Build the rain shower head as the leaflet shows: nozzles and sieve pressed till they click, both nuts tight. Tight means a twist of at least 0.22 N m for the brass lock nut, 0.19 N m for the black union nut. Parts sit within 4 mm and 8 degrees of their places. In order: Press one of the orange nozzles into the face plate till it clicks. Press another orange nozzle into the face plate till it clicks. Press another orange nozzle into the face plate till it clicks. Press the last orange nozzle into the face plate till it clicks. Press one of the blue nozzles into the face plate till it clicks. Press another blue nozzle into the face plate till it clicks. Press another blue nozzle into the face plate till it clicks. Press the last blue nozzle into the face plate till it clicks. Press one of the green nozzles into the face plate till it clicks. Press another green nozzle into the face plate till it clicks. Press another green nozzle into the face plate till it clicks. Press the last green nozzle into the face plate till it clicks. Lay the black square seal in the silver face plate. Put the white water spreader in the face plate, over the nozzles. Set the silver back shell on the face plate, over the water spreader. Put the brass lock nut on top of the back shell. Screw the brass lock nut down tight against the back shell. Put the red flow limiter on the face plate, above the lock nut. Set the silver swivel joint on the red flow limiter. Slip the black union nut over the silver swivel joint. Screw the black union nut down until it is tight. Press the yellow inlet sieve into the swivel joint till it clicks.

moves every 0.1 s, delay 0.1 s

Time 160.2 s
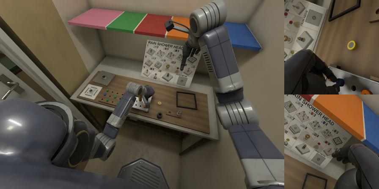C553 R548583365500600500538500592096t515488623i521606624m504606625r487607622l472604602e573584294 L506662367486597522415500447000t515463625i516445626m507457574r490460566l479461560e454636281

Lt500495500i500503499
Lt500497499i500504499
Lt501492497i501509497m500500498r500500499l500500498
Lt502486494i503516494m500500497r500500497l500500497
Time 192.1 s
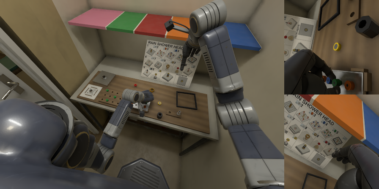C553 R548583365500600500538500592096t515488623i521606624m504606625r487607622l472604602e573584294 L504664359488594532407501463004t515468624i516440625m507456568r490459560l478460554e453637270

Lt502493498i501507498
L500499499t502492498i501508498m500500499r500499499l500500499
Li501509498m500500498r500499498l500499498
Lt501492498m500500497
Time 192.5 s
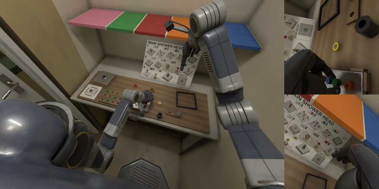C553 R548583365500600500538500592096t515488623i521606624m504606625r487607622l472604602e573584294 L504664359488594532407501463004t515467624i516440626m507456567r490458559l478460554e453637270

Lr500499498
Lm500499498
hold
Li501508498l501500499
L500501499t501491497i501509497
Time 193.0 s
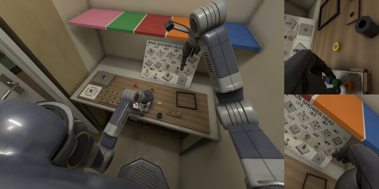C553 R548583365500600500538500592096t515488623i521606624m504606625r487607622l472604602e573584294 L504664359488594532407501463005t516468624i516440626m507455564r490457557l478459552e453637270

L500504499m500500499l500500499
L499506499t501490497i501510496r500500499
L499506499t502488497i502512496
Lt502486496i502514495
